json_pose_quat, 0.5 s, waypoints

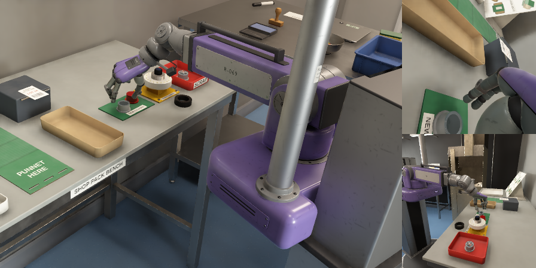R 613 116 53, 28 -7 -96, 23 97 0, 53, tips 15 14 122, 23 82 123, 6 81 123, -8 32 78, -18 32 71. Base. Camera -554 883 776, 63 -59 -51, -63 -77 12
{"arm": {"position": [0.613, 0.116, 0.053], "rotation": [0.146, 0.115, 0.983, -0.018], "gripper": 0.053, "thumb": [0.015, 0.014, 0.122], "index": [0.023, 0.082, 0.123], "middle": [0.006, 0.081, 0.123], "ring": [-0.008, 0.032, 0.078], "little": [-0.018, 0.032, 0.071]}, "base": [0.000, 0.000, 0.000]}

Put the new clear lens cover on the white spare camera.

{"arm": {"position": [0.613, 0.113, 0.027], "rotation": [0.146, 0.115, 0.982, -0.018], "gripper": 0.026, "thumb": [0.015, 0.026, 0.123], "index": [0.023, 0.067, 0.123], "middle": [0.006, 0.067, 0.123], "ring": [-0.008, 0.032, 0.077]}}
